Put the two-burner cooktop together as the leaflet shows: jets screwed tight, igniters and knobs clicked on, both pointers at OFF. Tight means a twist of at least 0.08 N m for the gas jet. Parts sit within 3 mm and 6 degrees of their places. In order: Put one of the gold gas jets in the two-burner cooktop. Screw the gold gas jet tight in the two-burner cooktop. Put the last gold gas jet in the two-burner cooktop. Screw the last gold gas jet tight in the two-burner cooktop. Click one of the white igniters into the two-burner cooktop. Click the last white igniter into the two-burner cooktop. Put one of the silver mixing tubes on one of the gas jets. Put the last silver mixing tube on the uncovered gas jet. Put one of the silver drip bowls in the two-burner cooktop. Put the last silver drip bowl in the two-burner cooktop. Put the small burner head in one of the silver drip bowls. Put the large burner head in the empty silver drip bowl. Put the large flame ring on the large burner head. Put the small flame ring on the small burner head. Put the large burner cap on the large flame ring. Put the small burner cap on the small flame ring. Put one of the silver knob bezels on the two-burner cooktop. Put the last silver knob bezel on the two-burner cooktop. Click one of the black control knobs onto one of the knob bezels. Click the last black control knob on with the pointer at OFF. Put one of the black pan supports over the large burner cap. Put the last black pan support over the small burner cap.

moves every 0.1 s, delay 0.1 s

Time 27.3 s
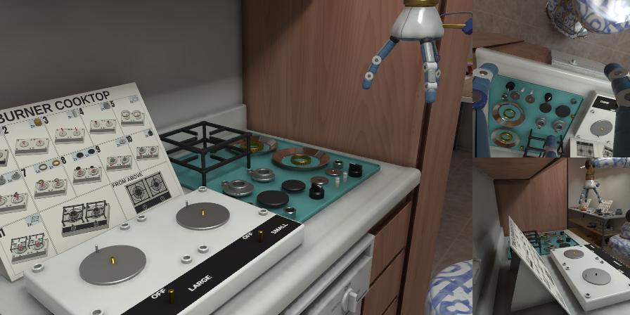C521 R583548461499600500417499444142t500418647i571541647m429541647e622490390

hold
B503503504
B511510515
B521519529
B529527541
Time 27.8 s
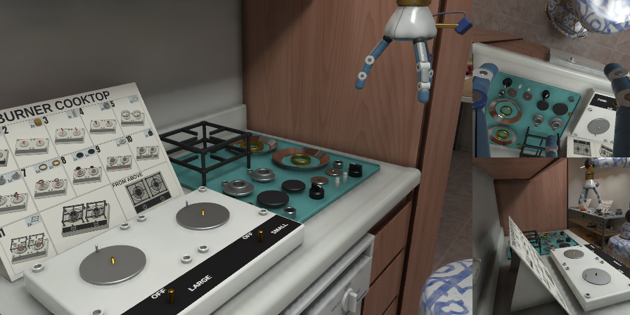C521 R573548460499600500420499440142t500418647i571541647m429541647e615490391

B534532548
B536534552
B535533551
B531529544
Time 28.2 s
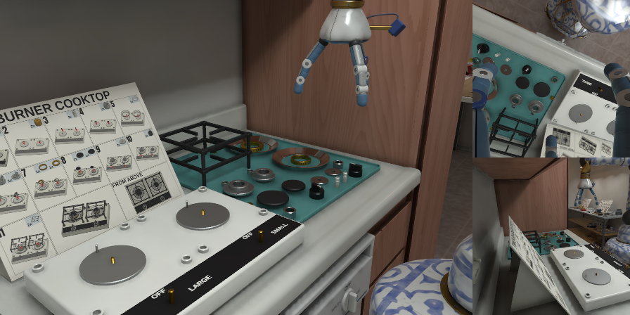C521 R540548455499600500430499429142t500418647i571541647m429541647e593490393

B524522533
B515513520
hold
hold
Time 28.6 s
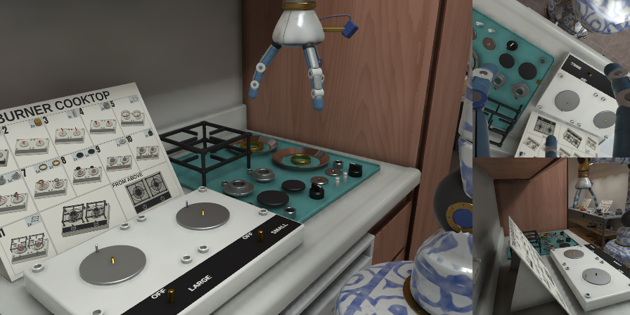C521 R526548450499600500435500424142t500418647i571541647m429541647e583490392

hold
hold
hold
hold
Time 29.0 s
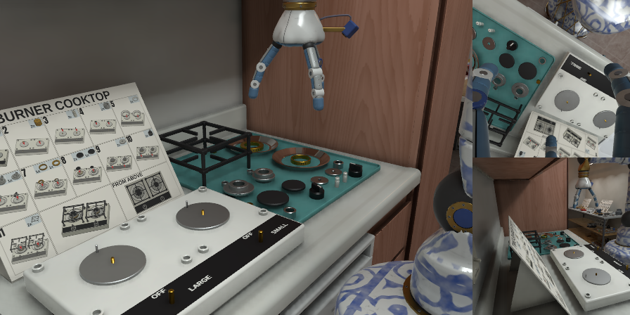C521 R526548450499600500434499424142t500418647i571541647m429541647e583490392

hold
hold
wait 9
R505509505500501500500t500505500i496498500m504498500
R510519510500503500500t500510500i491495500m509495500
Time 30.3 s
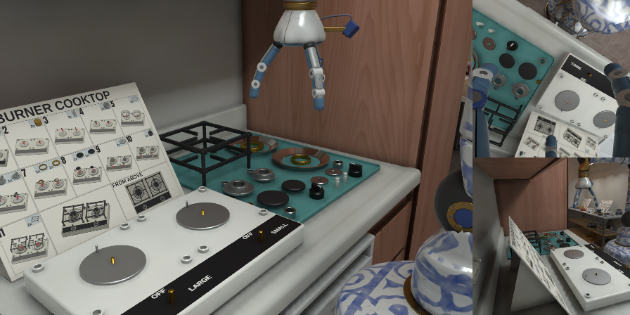C521 R526549451499600500434499425142t500418647i571541647m429541647e583490392

R513526514500505500500t500511500i490494500m510494500
R515529516500507500500t500510500i491495500m509495500
R517531517500508500500t500507500i491495500m509495500
R518531517501508500500t500505500i491495500m509495500
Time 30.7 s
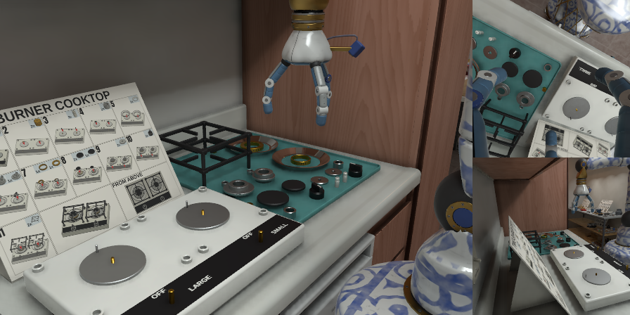C521 R532561457499600499428499431120t500432647i559534647m441534647e582490394

R518531517501509500500t500505500i491495500m509495500
R517530516501510500500t500506500i491495500m509495500
R517530517500510500500t500507500i491495500m509495500
R517530517500510500500t500508500i490494500m510494500
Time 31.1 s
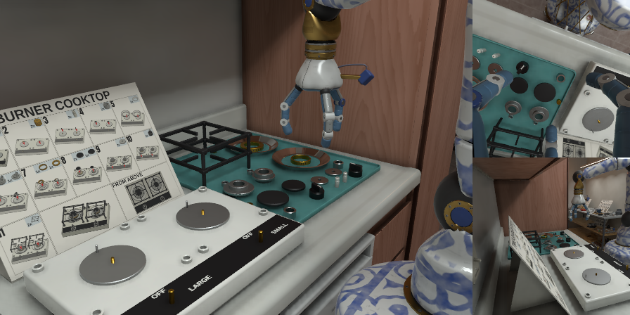C521 R540574465499600500419499441098t500439647i548528647m452528647e580490398

R517531517501510500500t500508500i490494498m510494498
R517531517501510500500t500508499i490494493m510494493
R517531516501509500500t500508500i490494489m510494489
R517530517501509499500t500509499i490494488m510494488
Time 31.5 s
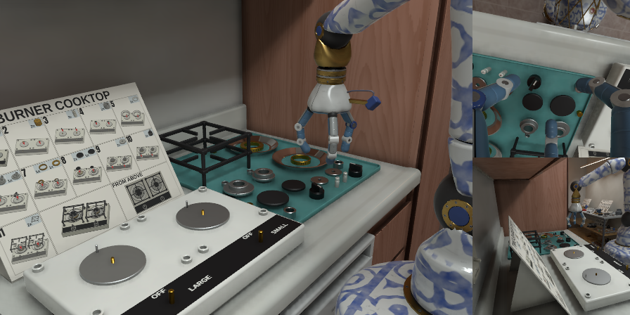C521 R547588472499600500411499454071t500449647i535520643m465520643e576492405

R518531517501509499500t500511494i490494492m510494492
R517530517501508500500t500512489i491495496m509495496
R517530516501506500500t500512488i492495499m508495499
R515529514500505500500t500511492i495497500m505497500
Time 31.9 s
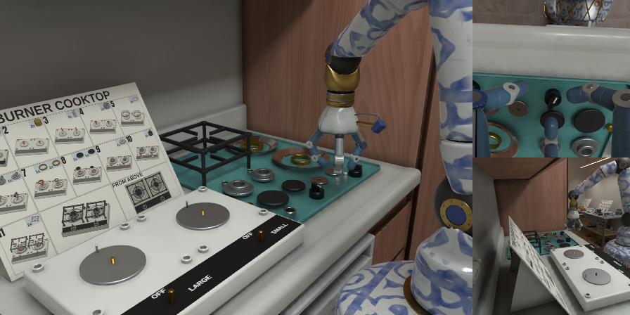C521 R555602480499600500406499465043t500464638i523513633m477513633e572495414

R509525509t500508496i496498500m504498500
R504518504501501500500t500506499
R501509500t500505500i498499500m502499500
Rt500505500
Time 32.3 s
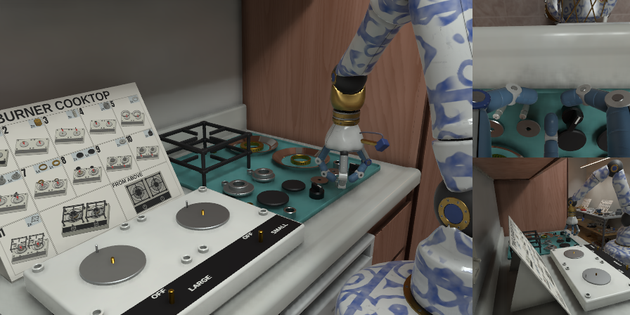C521 R558612483499600500405499469029t500474633i518511633m482511633e570497420

Rt500503499i499500499m501499499
R500499500t500504498i496497497m504497497
Rt500502500i500499500m501500500
Rt500501499i498498499m503499499
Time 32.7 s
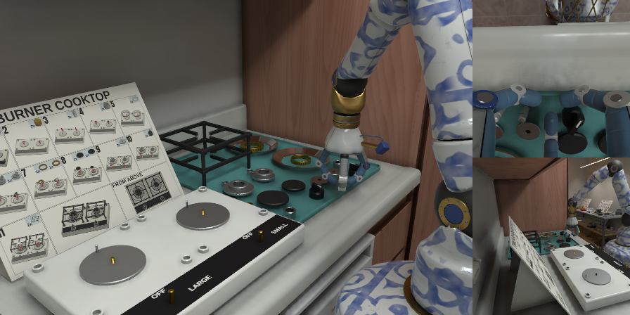C521 R558612483499600500405499469022t500479632i516509631m484509631e570497420

R500503500t500500501i502501501m498501501
R500510499m498501501
R500514499
R500514499
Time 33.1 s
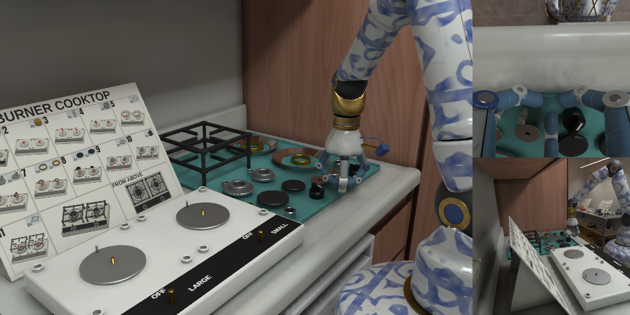C521 R558615483499600500405499469023t500480632i517509632m483510632e569498422

R501513499
R501511500
R500508500
hold
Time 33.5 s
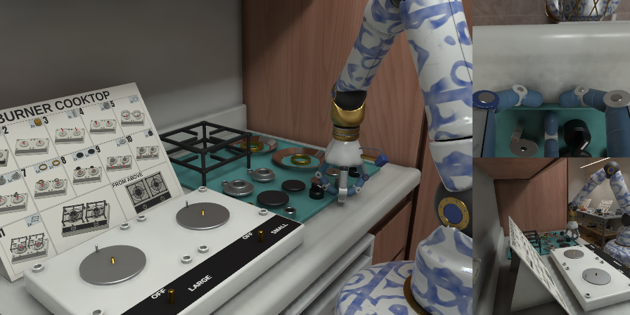C521 R558620483499600501405499469024t500480633i517509632m483510631e568499424

hold
Rt500505500i496498501m502499502
hold
Rt500505500i496498500m502499502
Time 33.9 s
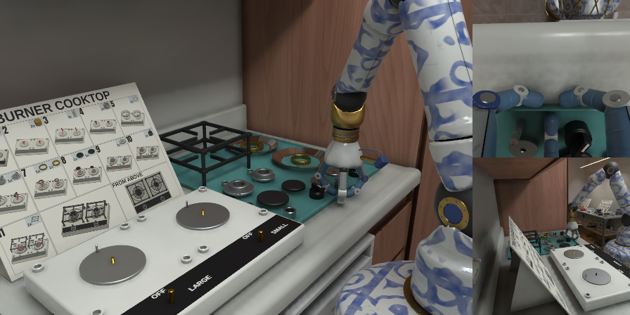C521 R558620483499600501405499469018t500483633i515508633m485509630e568499424

Rt500504500i495498500m502499502
Rt500504500i495498500m502499502
Rt500504500i495498500m502499502
Rt500505500i499500499m502499502
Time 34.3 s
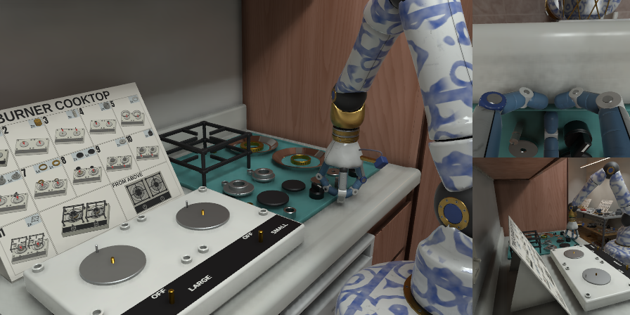C521 R558620483499600501405499469010t500488633i510506633m488507630e568499424

Rt500505500m502499502
Rt500505499m502499502
Rt500506499m498501502
Rt500504496i495497497m502498499
Rt500511491i486492490m511493492
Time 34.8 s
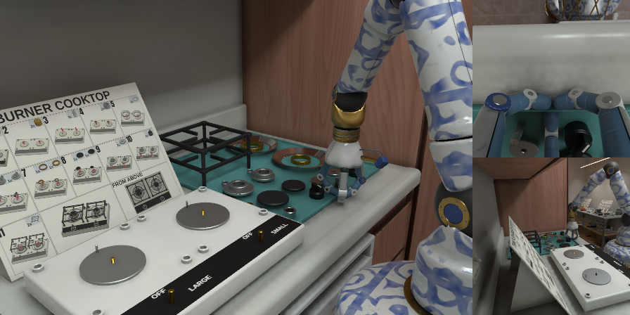C521 R559620483499600501405499469006t500492634i510506632m489507630e568499424

Rt500516485i480488481m519489484
Rt500518484i481489480m520488482
Ri480490480m521488482
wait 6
R499500500
R498498500
R498496500
R499495500
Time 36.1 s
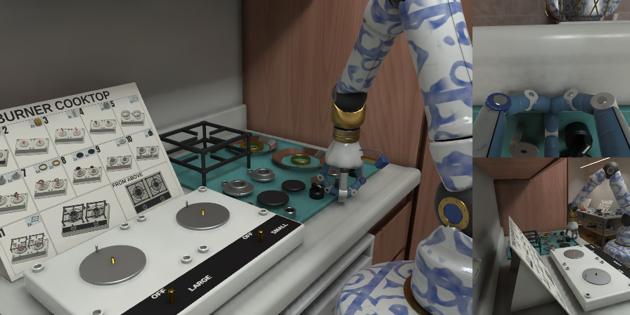C521 R559620483499600500405499469002t500492633i506503631m489506630e568499424

R499494500
R499493500
R499492501
R499491501m522487479
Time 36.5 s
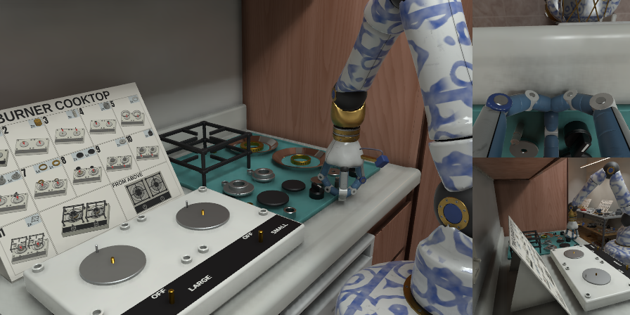C521 R559619483499600500405499469001t500493632i506503631m489506632e568499424

R499490501
R499490501
hold
hold
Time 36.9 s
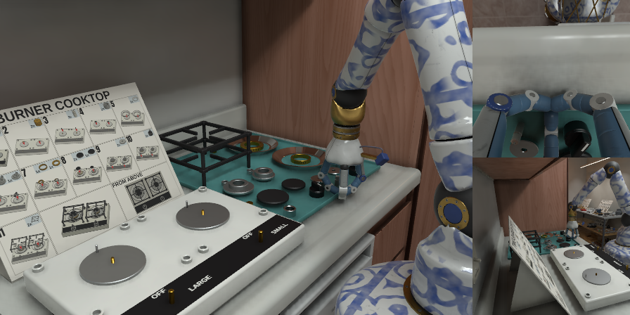C521 R559618483499600500405499469001t500493633i506503632m489506632e568499423

R499489501
hold
hold
R503494498
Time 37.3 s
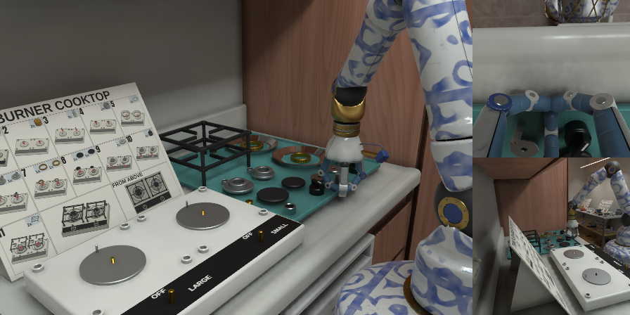C521 R559616483499600500405499469001t500493633i506503632m489506632e569498422

R506494495
R511494490t500519484i479488478m524486478
R513502489t500515488i482488481m520489481
R512505489
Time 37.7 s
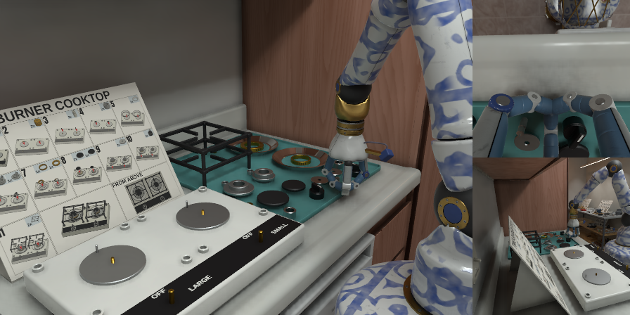C521 R562615480499600501405499469000t500497630i504503630m492504630e571496420

R512502489m521488480
R513499488t500516487i481488480
R513500489
R513500489i481487479
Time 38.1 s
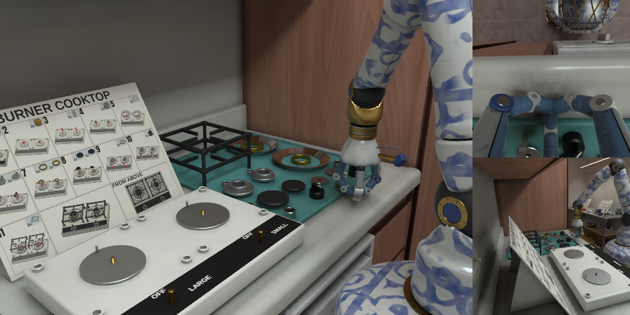C521 R567616475499600501405499469000t500496631i504505631m492504631e574495416

R513500488
R514500488
R514500488
R513500488
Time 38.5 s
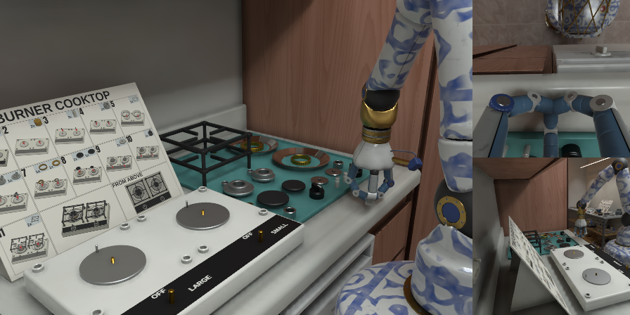C521 R573616470499600501405499469000t500496631i504505631m492504631e577493413

R514500489
R514500490
R512500491
R510500491
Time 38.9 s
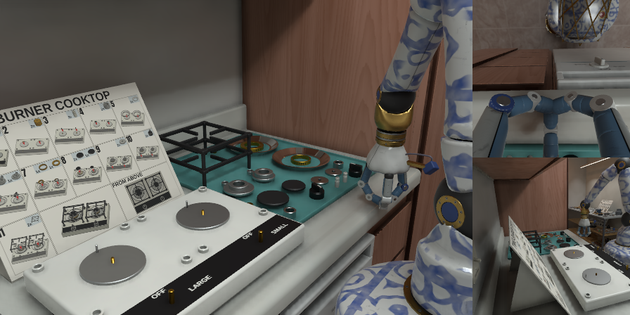C521 R579616465499600501405499469000t500496631i504505631m492504631e580492409

R509499492
R507499492
R506500493
R505500495
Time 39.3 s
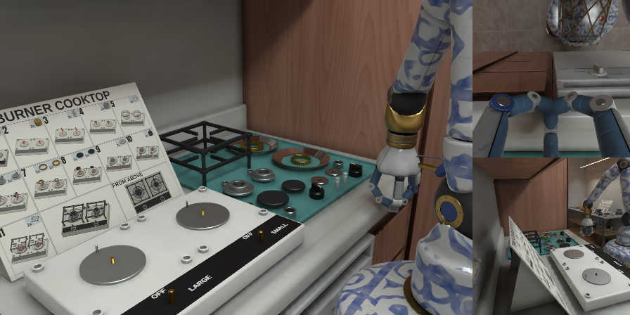C521 R583616462499600501405499469000t500496631i504505631m492504631e581492407

R504500496
R503501497
R501503499
R500503501
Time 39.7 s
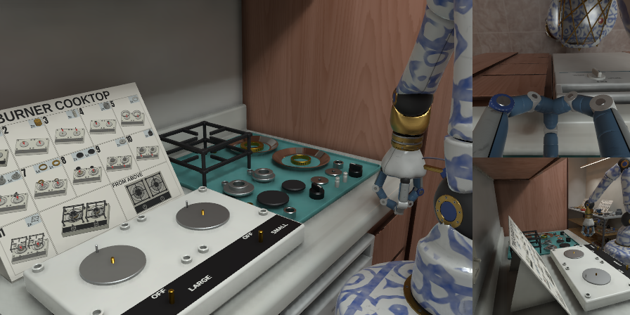C521 R584617460499600501405499469000t500496631i504505631m492504631e582492406

R500503501
R500503501
R500503500
R500502500
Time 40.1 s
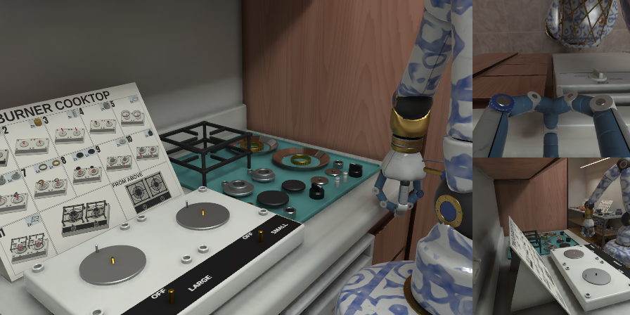C521 R584618461499600501405499469000t500496631i504505631m492504631e581492408

hold
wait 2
Rt500509491i487490486m515492486
Rt500495499i501498497m502500496
Rt500485502i512504502m492506501
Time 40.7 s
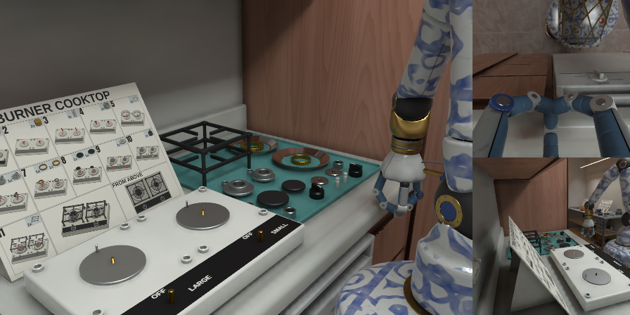C521 R584619461499600501405499469000t500495630i504505630m492503631e581492408

Rt500485503i513505503m491507502
Rt500490502
Ri505503501
hold
